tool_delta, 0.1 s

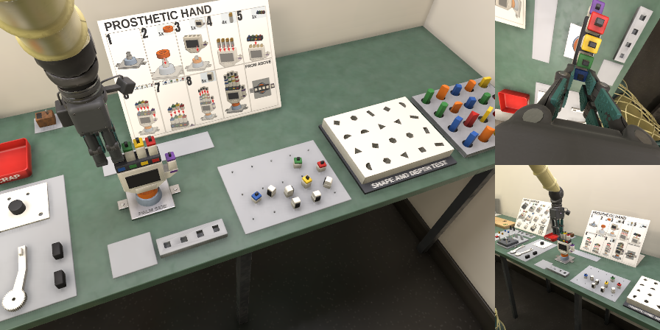R -259 566 480, 0 100 0, 36 0 -93, 20. Base. Camera 751, 2 78 62, 100 -2 0

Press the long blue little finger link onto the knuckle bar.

R501500502500500500492 B500500500
